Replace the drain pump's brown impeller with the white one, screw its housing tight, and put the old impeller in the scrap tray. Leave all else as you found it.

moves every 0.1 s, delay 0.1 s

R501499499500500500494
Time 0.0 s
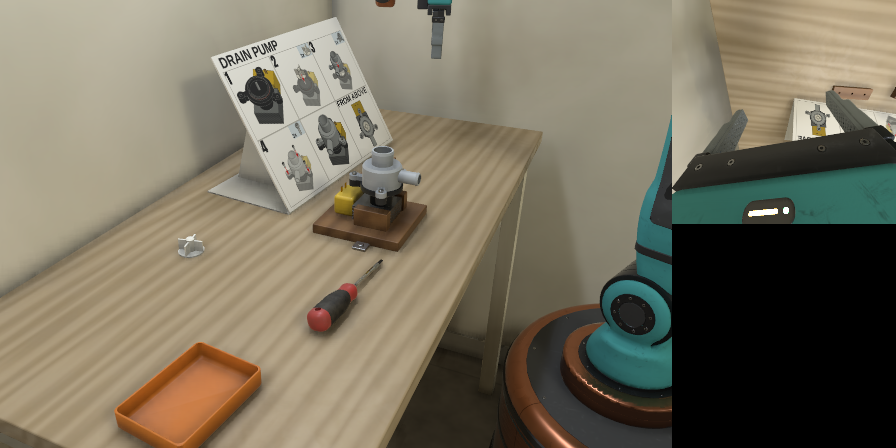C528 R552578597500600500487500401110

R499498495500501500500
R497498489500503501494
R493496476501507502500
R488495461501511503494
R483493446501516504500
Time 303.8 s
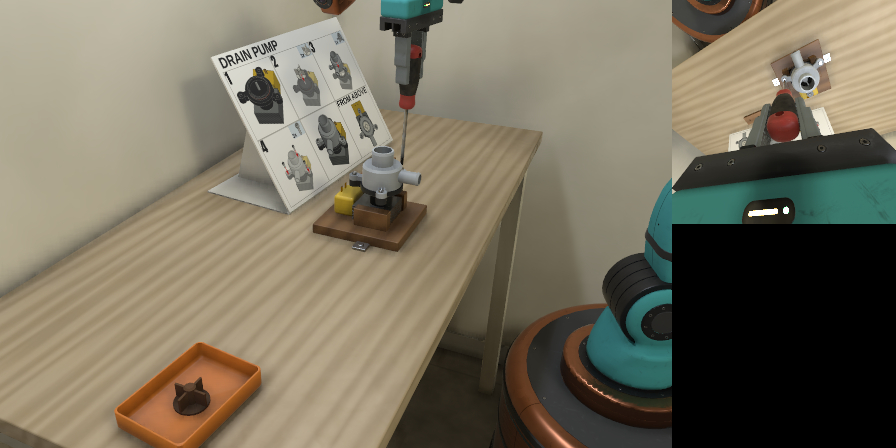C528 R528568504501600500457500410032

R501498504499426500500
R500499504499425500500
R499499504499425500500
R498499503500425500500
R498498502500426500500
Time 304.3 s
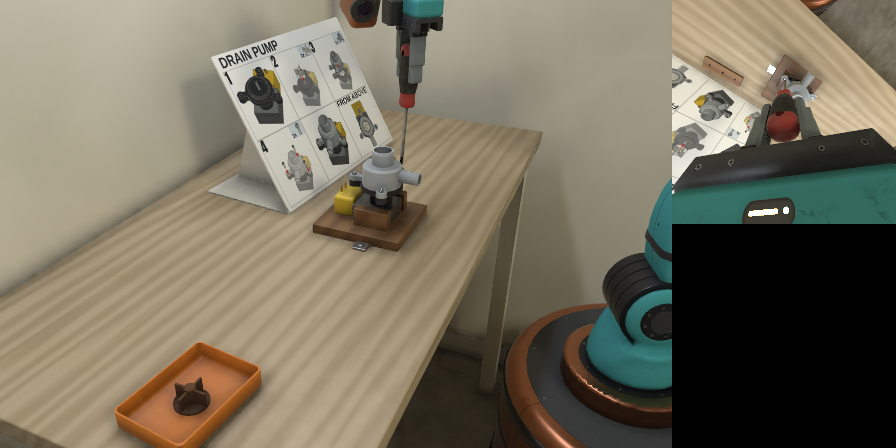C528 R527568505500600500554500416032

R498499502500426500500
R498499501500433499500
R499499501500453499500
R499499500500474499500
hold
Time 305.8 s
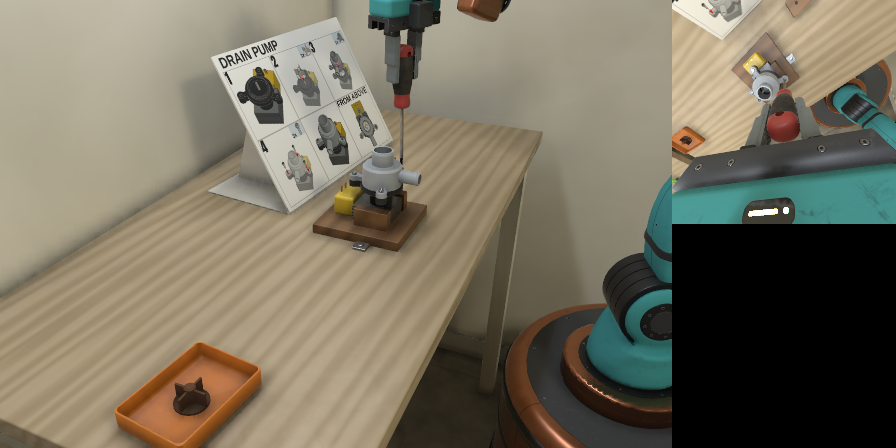C528 R525569506500600500571500570032

R502504501500530500500
R504502501500555500500
R504501501500569500500
R505501501500574500500
R505501500500575500500
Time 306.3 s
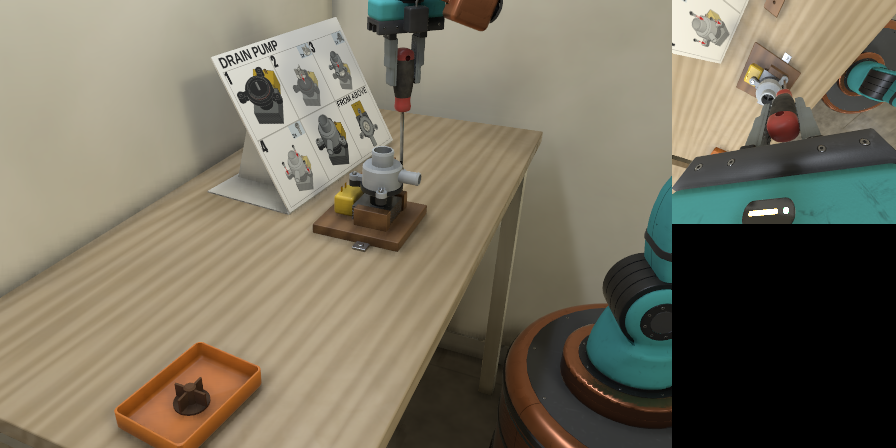C528 R526570506500600501599500515032

R505501500500575501500
R505501499500575501500
R505501498500575501500
R504501497500576501500
R504501496500576500500
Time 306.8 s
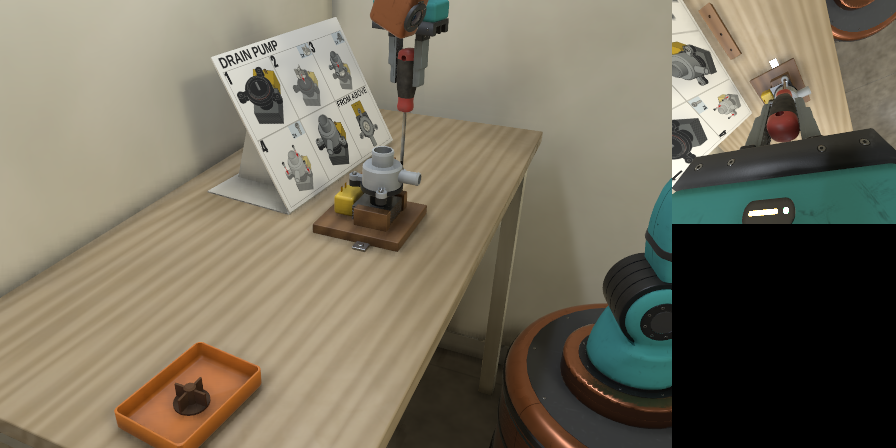C528 R527570506501600500565500424032

R503501496500576500500
R502501496500575501500
R502501496500575501500
R501501495501575500500
R500501495501575500500
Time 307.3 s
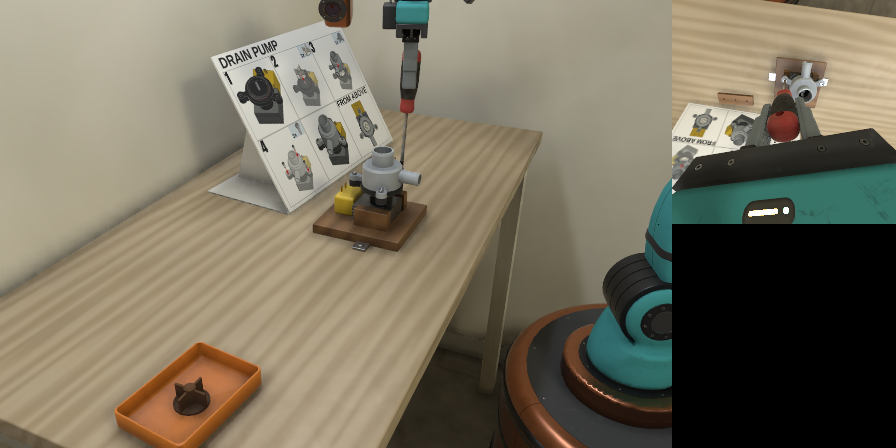C528 R528570504500600500469500405032

R499501496501575500500
R498501497500576500500
R498501498500576500500
R497501498500576500500
R497501499500575500500
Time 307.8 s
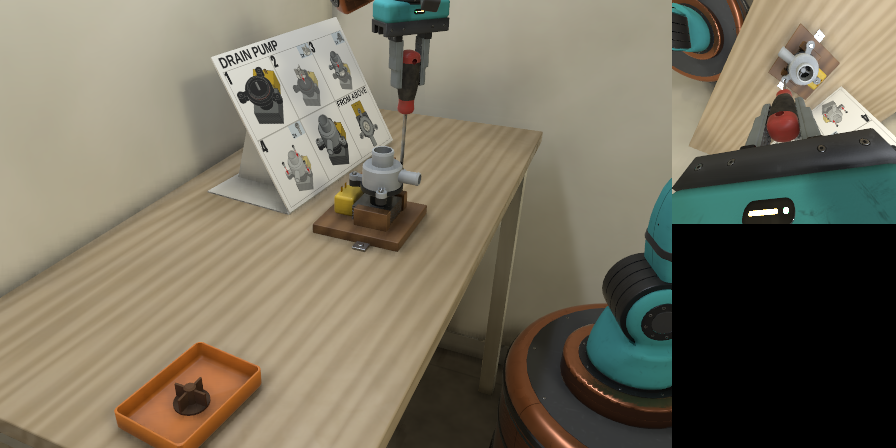C528 R527570503500600500403500477032

R497501500500575500500
R497501501500575500500
R497501501500576500500
R497499501500565499500
R498494501500544499500
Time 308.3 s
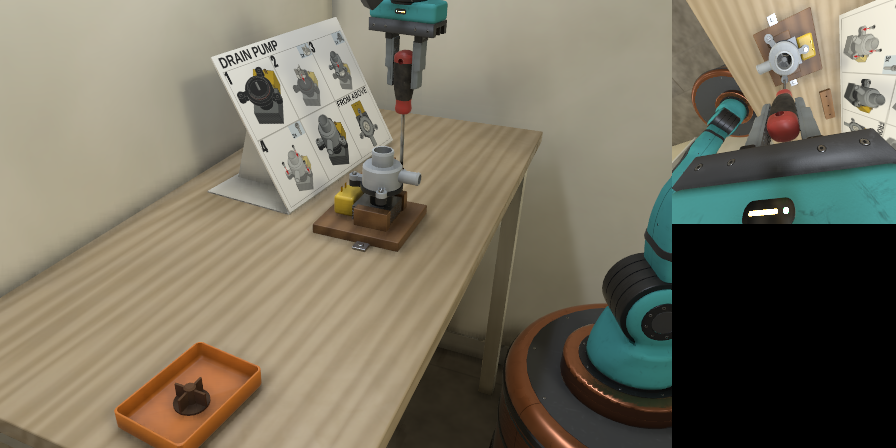C528 R525570503499600500428500570032

R500491500500512499500
R502491499500477500500
R504494498500450500500
R505497499500434500500
R505498499500428501500
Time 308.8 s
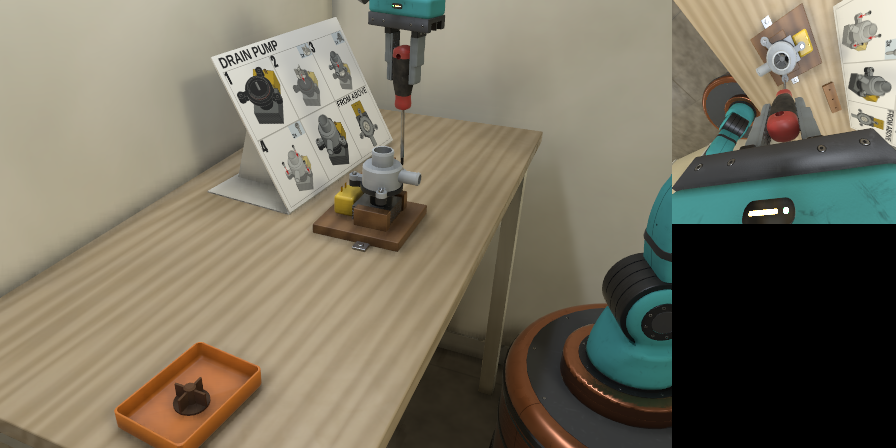C528 R525568503501600500413501550032

R505499500500427501500
R505499500500426501500
R505499501500426500500
R505499502500426500500
R505499503499426500500
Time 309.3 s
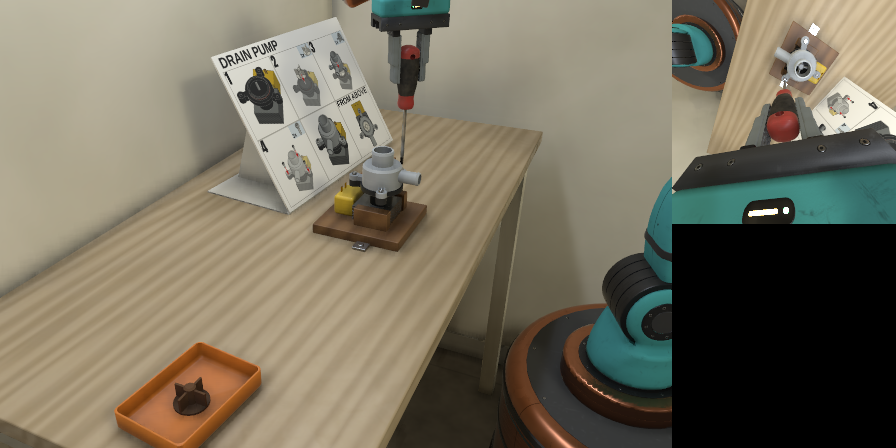C528 R527568503501600501412501453032

R504499504499426500500
R503498504499425500500
R502498504499425500500
R501498504500425500500
R500498504500426500500
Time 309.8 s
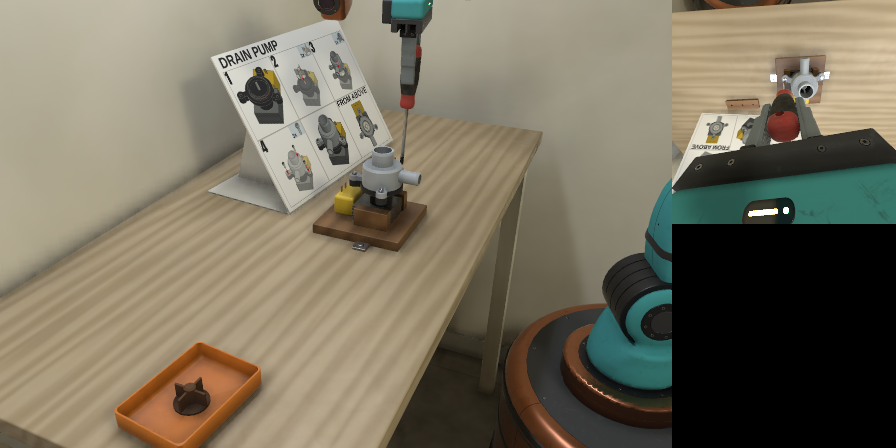C528 R528568505501600500494501400032

R500499504500426500500
R499499504499426500500
R498499503499426500500
R497498503499426500500
R497498502500426499500
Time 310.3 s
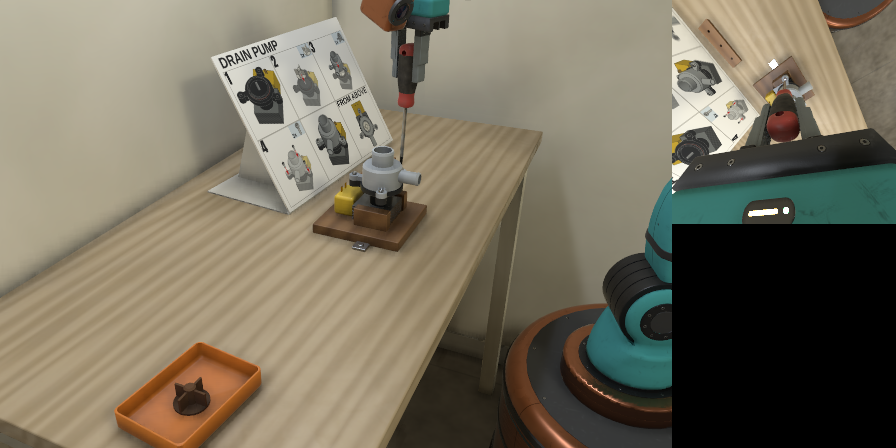C528 R527568506499600500582501442032

R498499501500439499500
R499499501500461499500
hold
hold
hold
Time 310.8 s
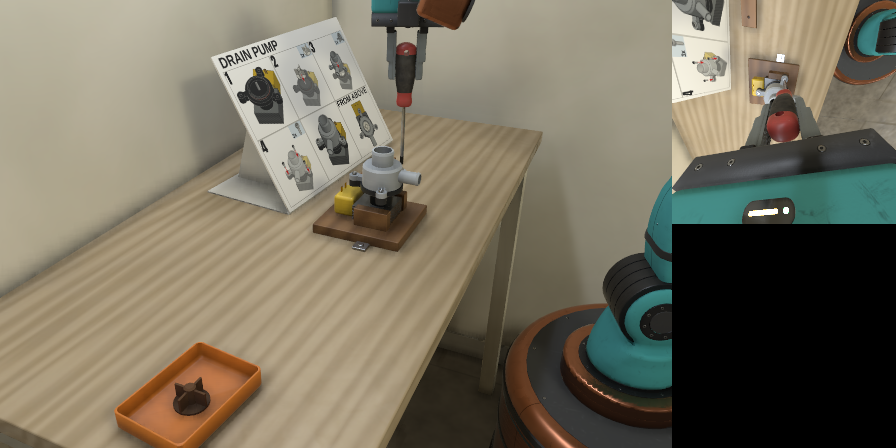C528 R526568507500600500600500493032

hold
R501499499500496500500
R500499498500477501500
R499499497500455501500
R498500497500438500500
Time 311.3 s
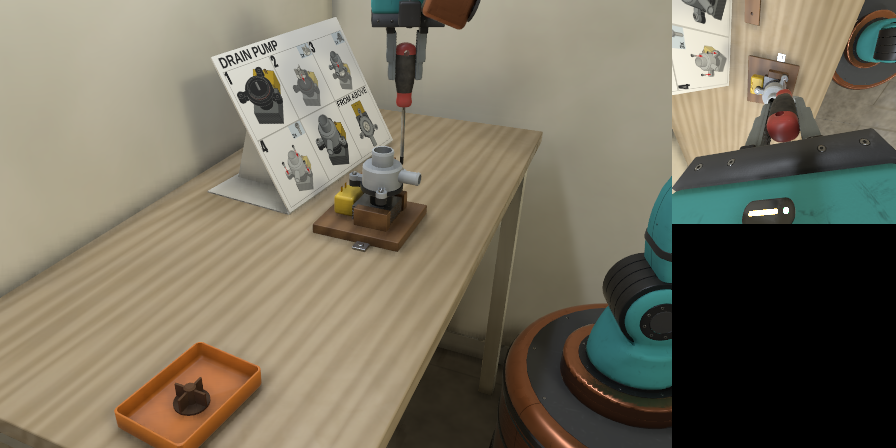C528 R526568506500600500599500512032

R498500497501430500500
R498503498501441500500
R499506499500462500500
R501507500500496500500
R502505501500530500500
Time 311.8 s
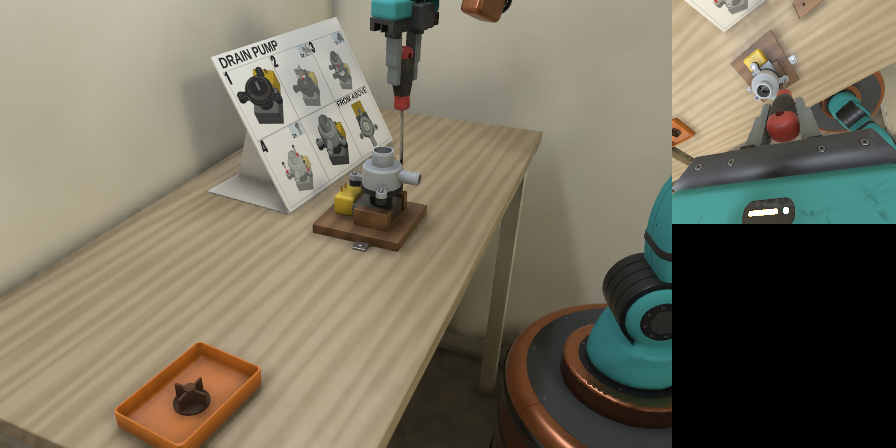C528 R525570506500600500570500571032

R503502501500555500500
R504501501500568500500
R504501501500573500500
R504501500500575500500
R504501500500576500500
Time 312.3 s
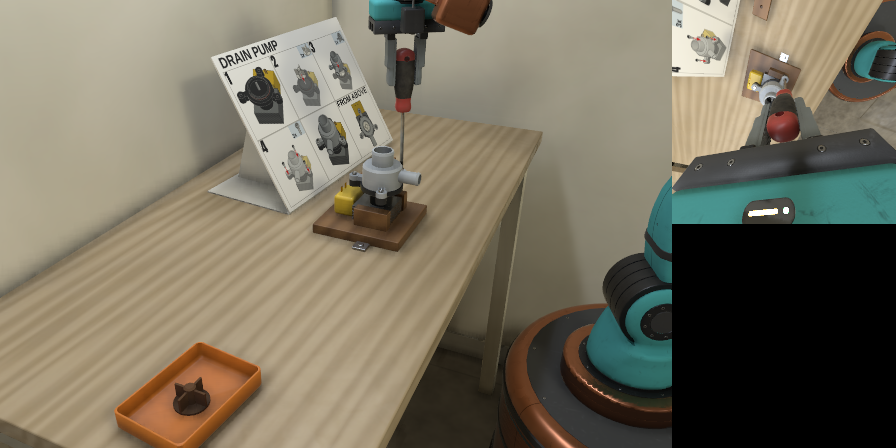C528 R526570506500600501600500495032

R504501499500576501500
R505501498500575501500
R504501497500575501500
R503501497500575501500
R503501497500575501500
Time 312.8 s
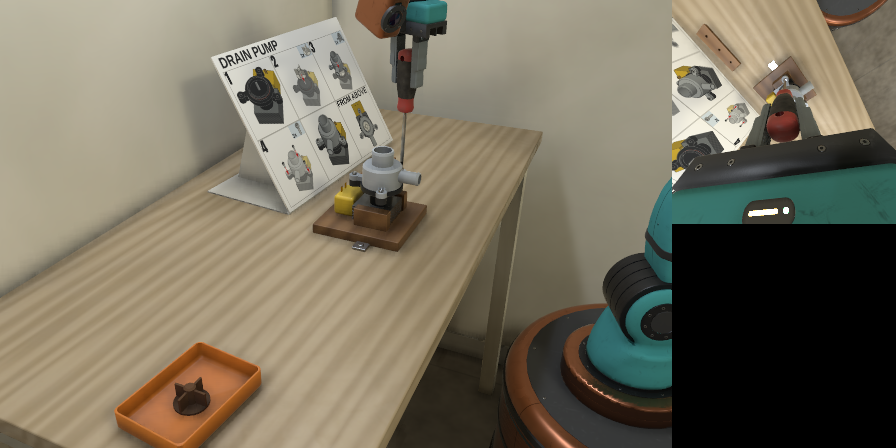C528 R527570505501600501548500412032

R502501497500575501500
R502501496500575501500
R501501496500576501500
R500501496500576501500
R499501497500575501500
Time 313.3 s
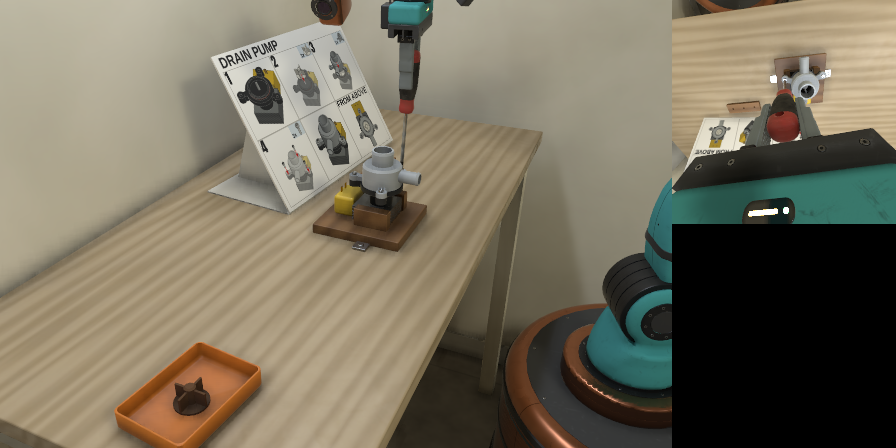C528 R527570504501600500450500413032

R498501497500575500500
R498501498500575500500
R498501498501575500500
R498501499501575500500
R497501499501575500500
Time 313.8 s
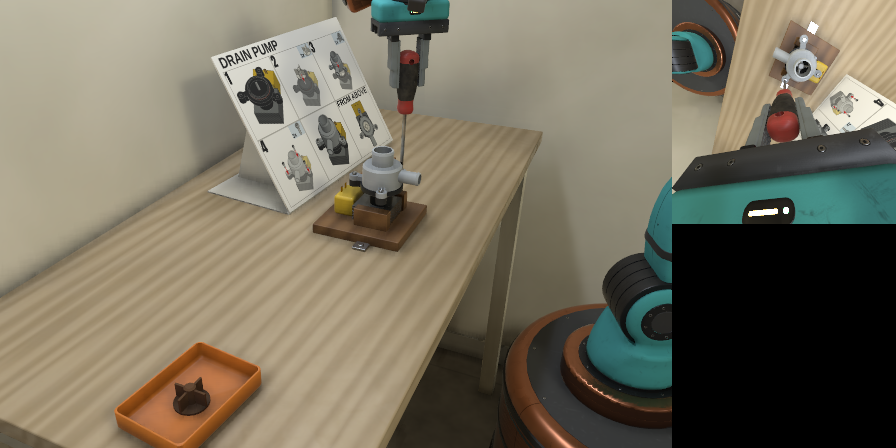C528 R526570503500600500400500497032

R497501501500576500500
R497501501500576500500
R498499502500565500500
R499494501500544500500
R501491501500512500500
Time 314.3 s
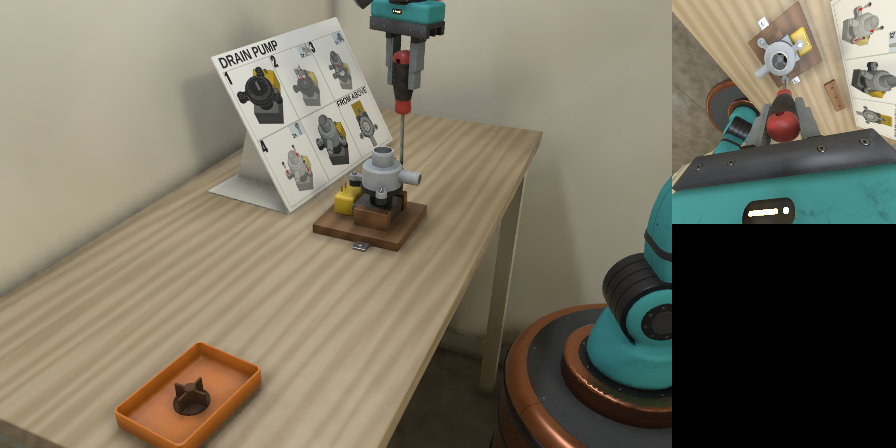C528 R525570503500600500437500578032

R502491500500477500500
R504494499500450500500
R504497499500434500500
R504499499500428501500
R504499499500426501500
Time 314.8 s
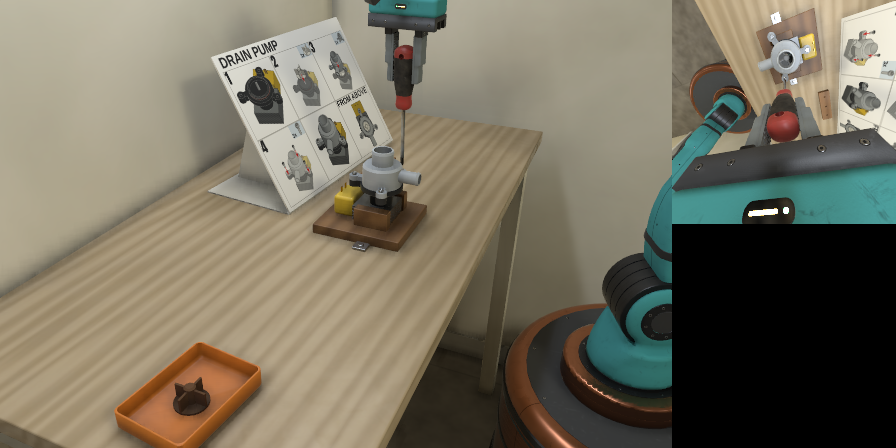C528 R526568503501600500405501532032

R504499500500426501500
R504499501500426501500
R504499502500426500500
R504498502500426500500
R503498502500425500500
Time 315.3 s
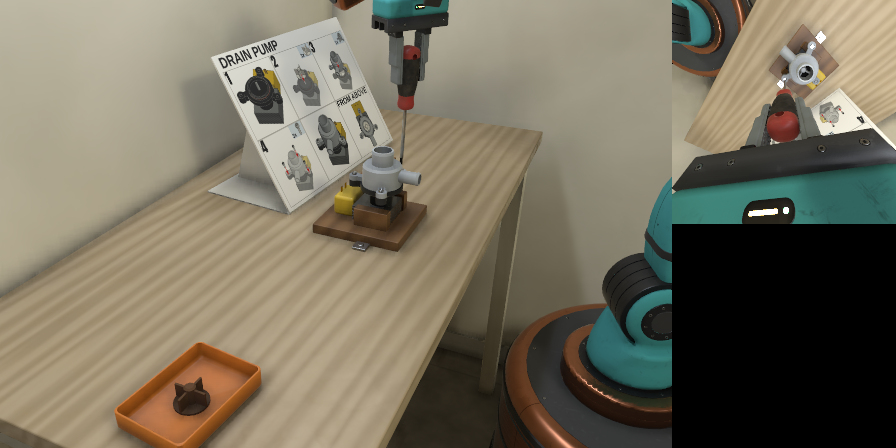C528 R527568504501600500423501436032

R503498503499425500500
R502499503499425500500
R501499504499426500500
R500499503499426500500
R499498503500426500500
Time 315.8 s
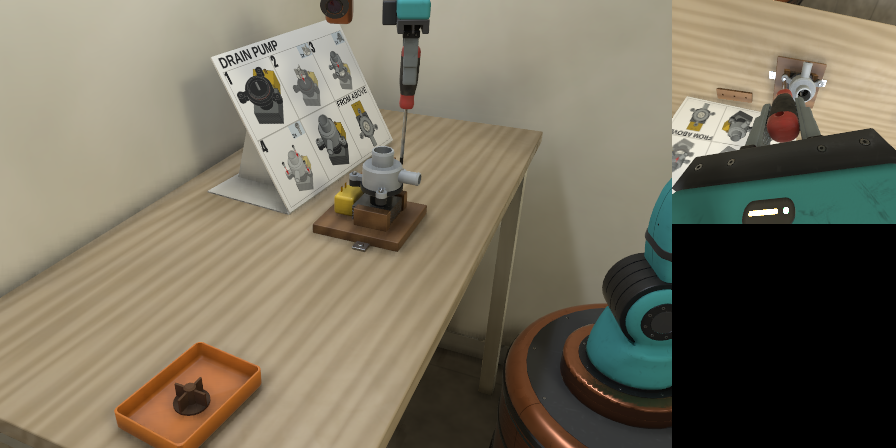C528 R527568505500600501514501401032

R499498503500426500500
R499499502500425500500
R498499502500425500500
R498499501500426499500
R498499501500440499500
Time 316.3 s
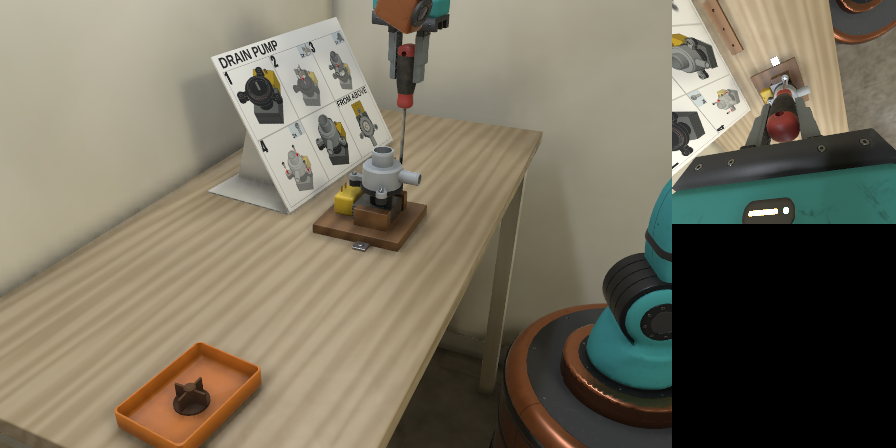C528 R526568506499600501592501461032

R499499500500462499500
hold
hold
hold
hold
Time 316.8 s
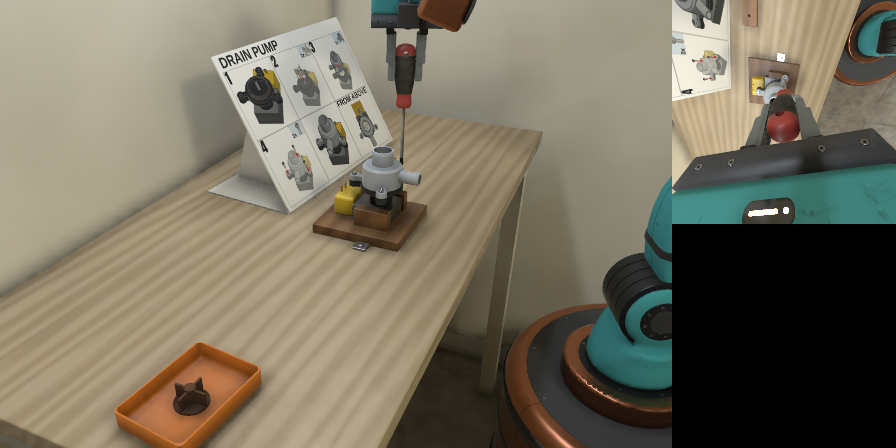C528 R526568506500600500600500493032

R501499500500496500500
R500499500500477500500
R499499500500455500500
R498499499500437500500
R498499498500430500500
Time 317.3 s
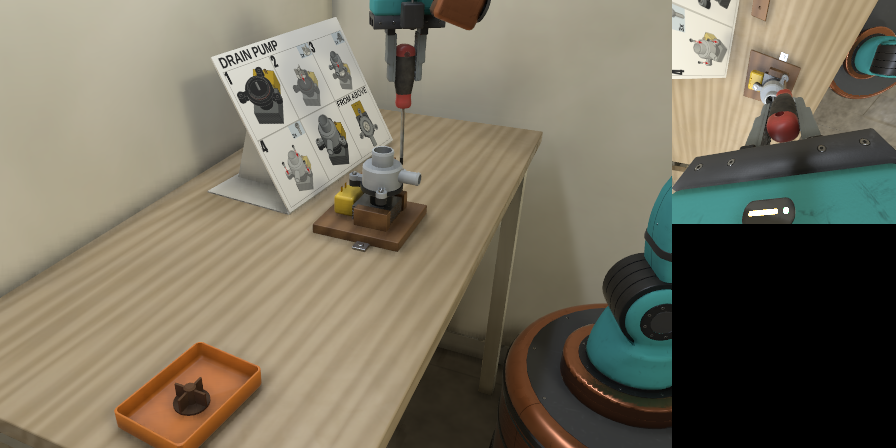C528 R525568506500600500596500529032

R499502498500441500500
R500506499500463500500
R501507500500497500500
R502505501501530500500
R503502501500555500500
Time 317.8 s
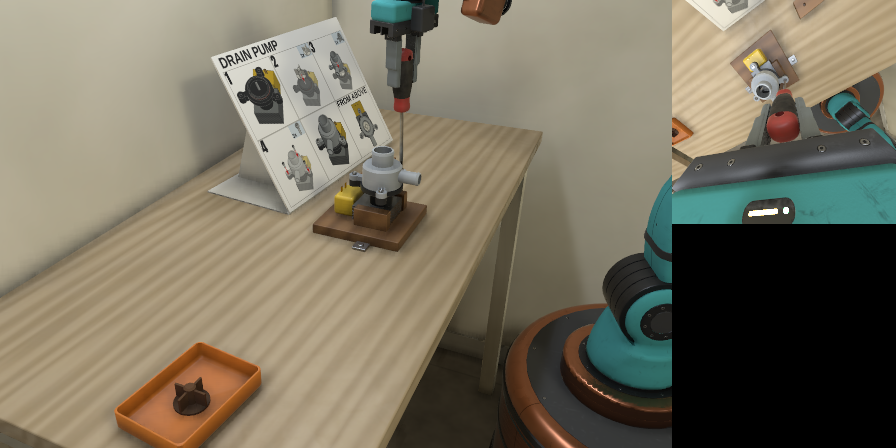C528 R525570506500600500577500564032

R504501502500568500500
R505501501500573500500
R505501501499575500500
R506501500500575500500
R506501499499576500500
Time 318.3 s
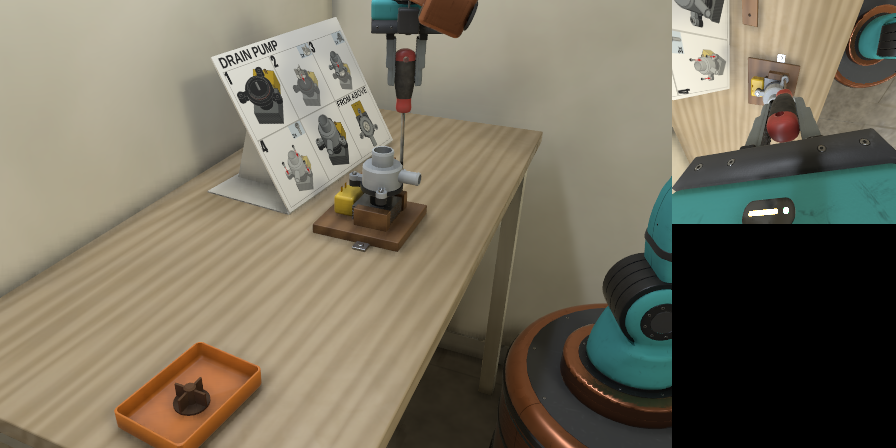C528 R526570506500600501597500474032

R505502498500575500500
R505502497500576500500
R504502497500575500500
R504502496500575500500
R503502496500575500500
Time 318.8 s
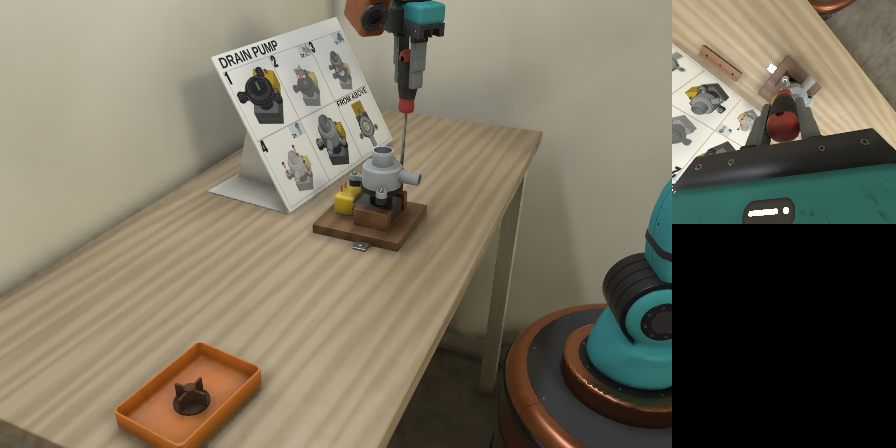C528 R528570505500600501528501404032

R502502496500576500500
R501502496500576500500
R501502496500576500500
R500502496500575500500
R499502496500576500500
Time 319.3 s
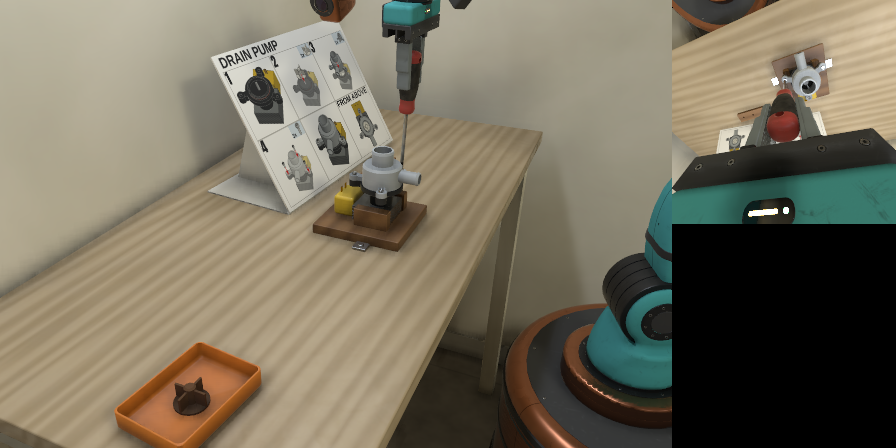C528 R528570504500600500433500426032

R498502497500576500500
R498502498500576500500
R497502499500576500500
R497502499500577500500
R497502500500563500500
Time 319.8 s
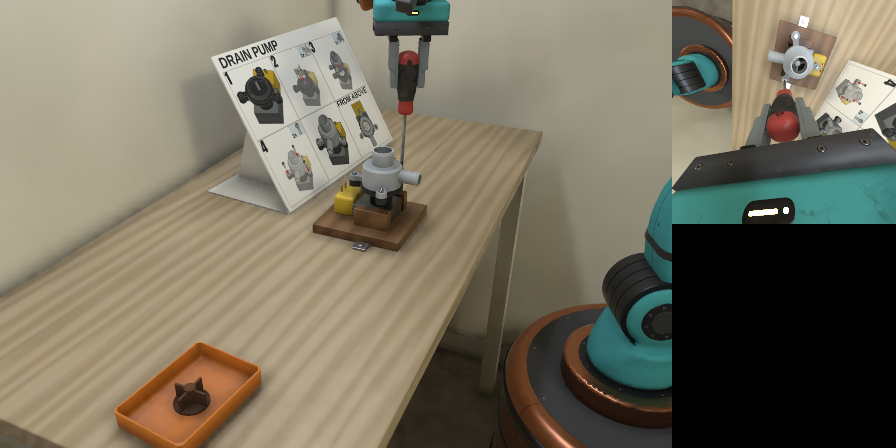C528 R526570503500600500401500517032

R499502500500541500500
hold
hold
R501502500499505499500
hold
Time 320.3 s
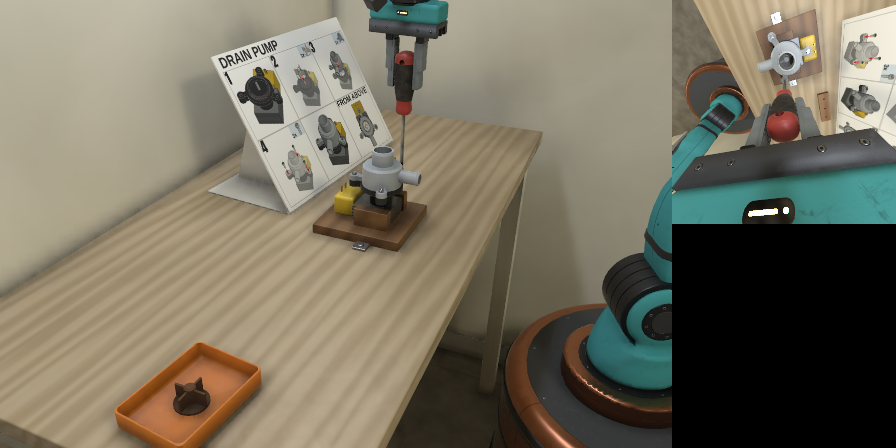C528 R526570503500600500412499548032

hold
hold
R501499500
R501495500
R501488500
R502479498
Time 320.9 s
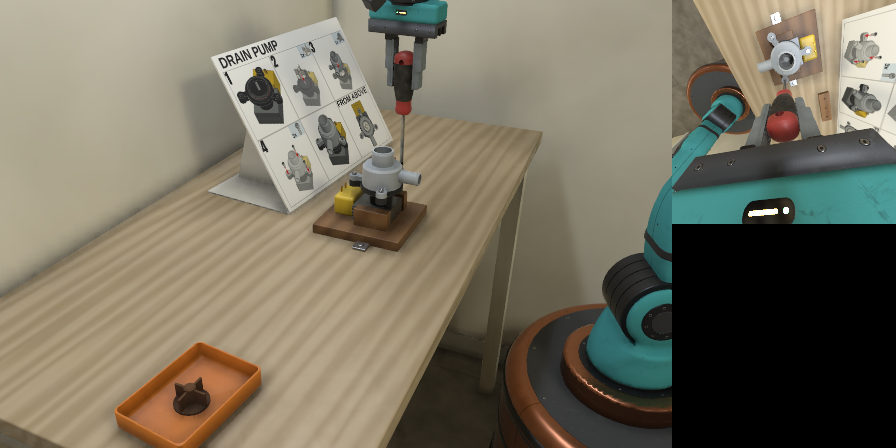C528 R525570503500600500413500549032

R504469492501502500500
R507461482503502499500
R508463467506501497500
R506479454508500495500
R504488441510499494500
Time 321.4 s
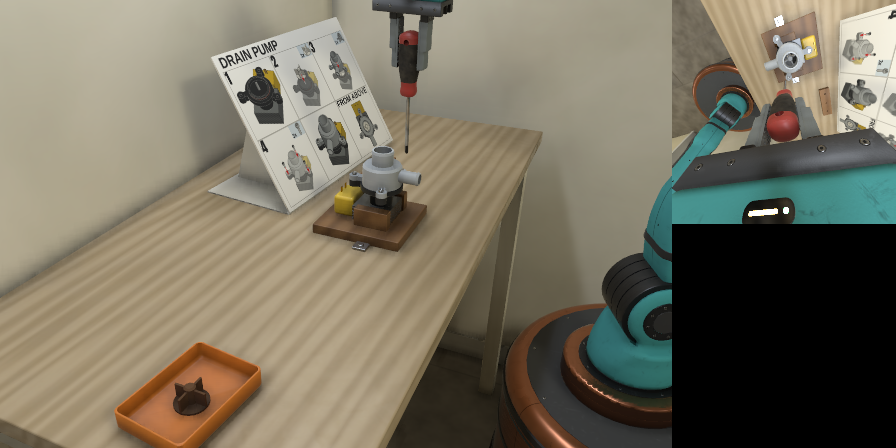C528 R527560497502600504414500551032

R502495433511499493500
R495504430511499493500
R487514431511499492500
R479524436511499492500
R473533441512499492500
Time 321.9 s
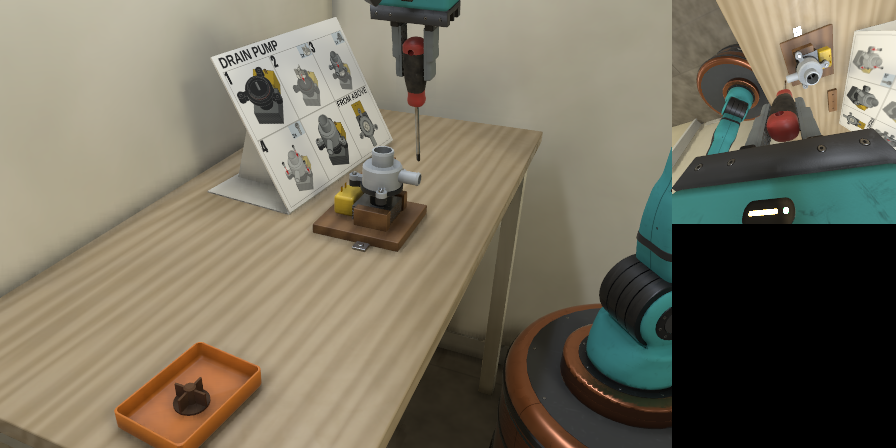C528 R525560472511598519414500550032

R468543449512500492500
R465549457512500493500
R467552466511500493500
R471552474510499494500
R478547483508499496500
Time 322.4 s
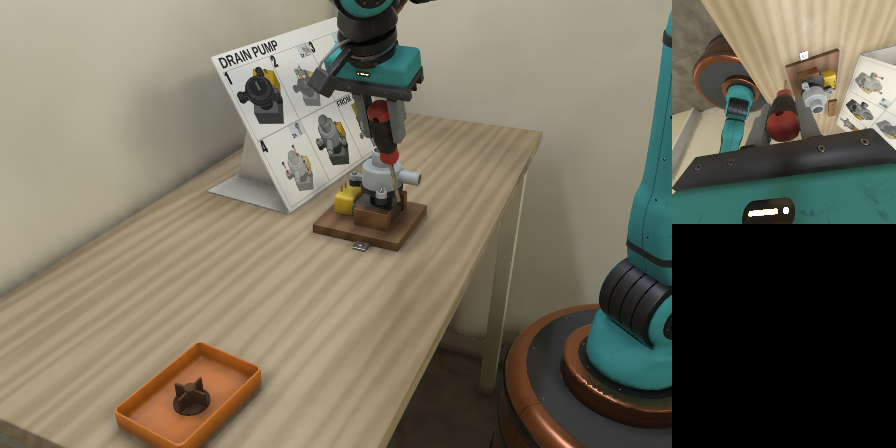C528 R512578453521591535413500550032

R485540490505499497500
R492528496
R497518499
hold
hold
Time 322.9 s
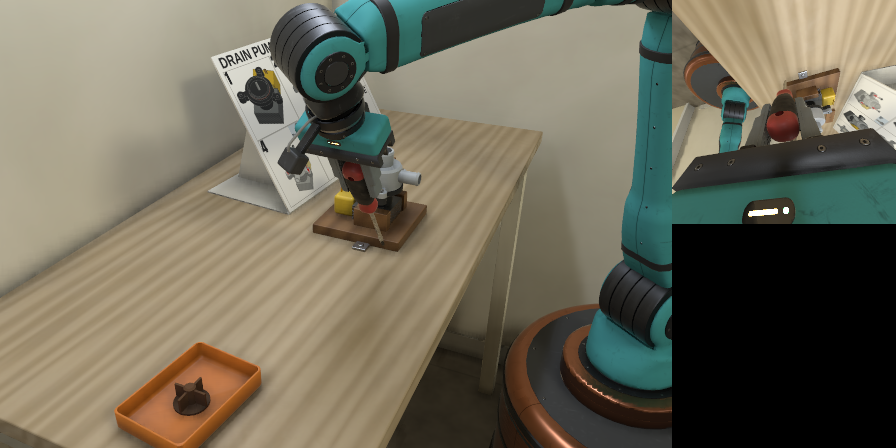C528 R507592449523588541413501549032

hold
hold
R501502499501500500504
R500505498
R498512494
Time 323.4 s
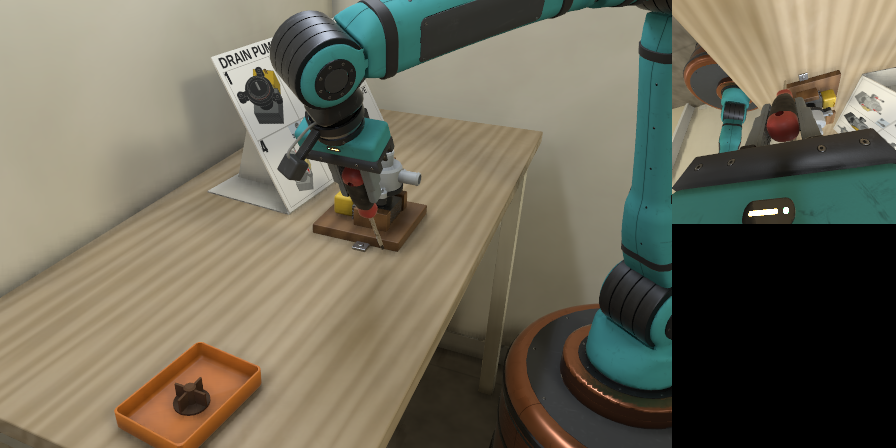C528 R507593449523588541413500549032

R495517491499500501500
R492521485497500502500
R489522481495500502500
R488524478494500503500
R487526477493500504500
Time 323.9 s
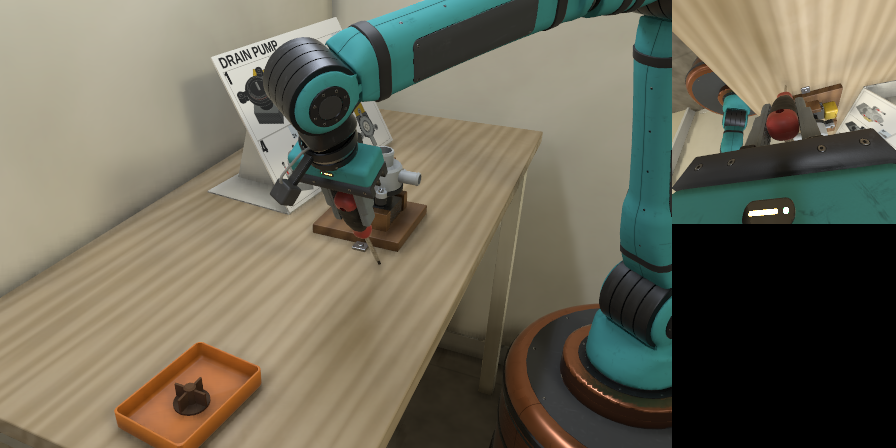C528 R504601443522590538413501549032

R488527477492500505500
R489529478491500505500
R490530480491500505500
R491532482490500505500
R492532484491500506500
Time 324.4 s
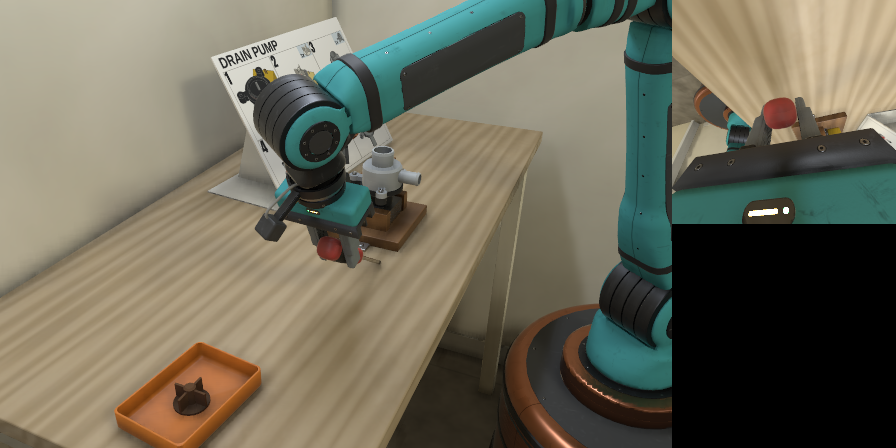C528 R499613434517594530413501549032

R492532486491500506500
R494529488492500505500
R495527491493500504500
R497523493494500503500
R498519495
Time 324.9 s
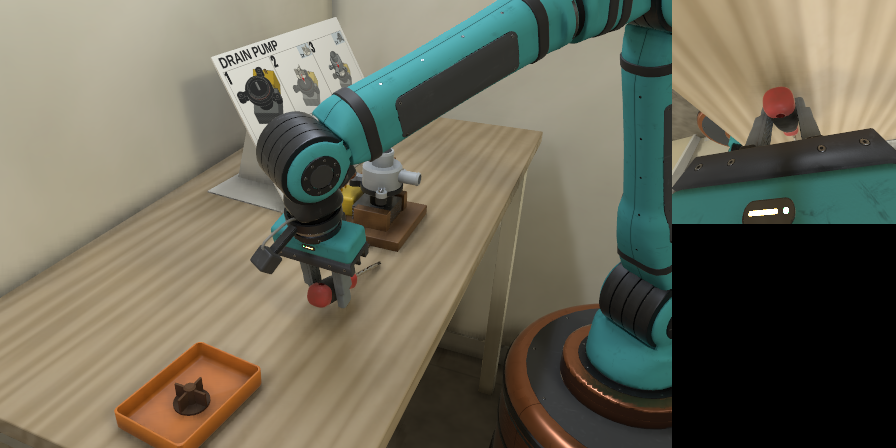C528 R496624430512597521413500549032

R499514497497500502500
R499510498498500501518
R500505499498500501500
hold
R501500500
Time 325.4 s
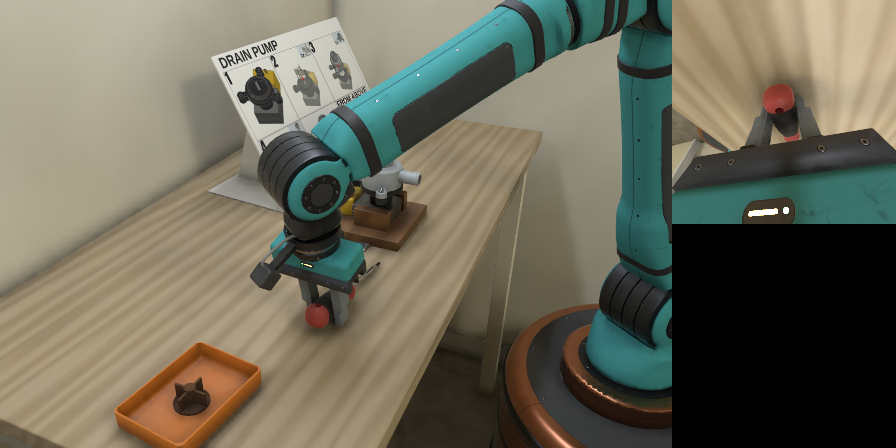C528 R495629429511598519413500549032

hold
hold
hold
hold
hold
R500494500
